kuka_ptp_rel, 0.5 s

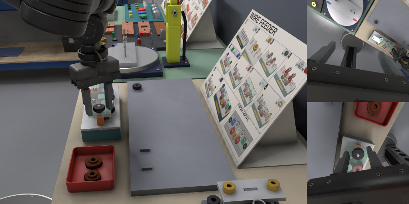R joints 64 61 -85 129 -85 -21 55, 346 -364 95, 0 -1 -100, -98 -22 0, 45. L joints 141 -4 -119 96 -51 48 -167, 457 -10 447, 0 0 -100, 0 -100 0, 110. Torso joints 864. Camera 196 -1110 504, 33 82 -47, 93 -38 -2

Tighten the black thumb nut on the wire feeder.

R: PTP_REL {A1 -0.04, A2 0.07, A3 0.03, A4 -0.19, A5 0.11, A6 0.03, A7 -0.35}
R: GRIP(38.7)
